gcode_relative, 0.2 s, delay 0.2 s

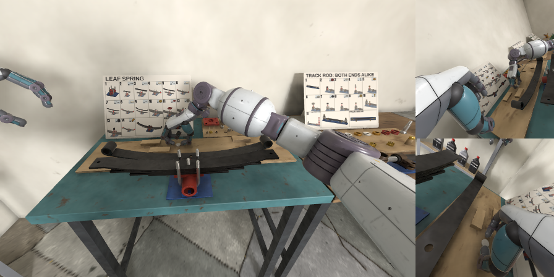R 865 83 16, 0 6 -100, 8 100 6, 12, tips 24 36 134, 26 80 135, 9 55 93. L 734 465 235, 22 -40 -89, -70 57 -43, 56, tips 21 -19 153, 30 -96 155, 5 -96 155. Base. Head -4 31. Camera 268 -6 403, 85 -6 -52, -7 -100 0

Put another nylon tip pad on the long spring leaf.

T1 G91 G1 X0.0 Y0.0 Z0.0 A0.0 B0.0 C0.0 S4.2
T1 M100 (thumb) 0.0 3.0 0.0
T1 M100 (index) 0.1 -4.6 0.0
T2 G91 G1 X0.0 Y0.0 Z0.0 A0.0 B0.0 C0.0 S56.3
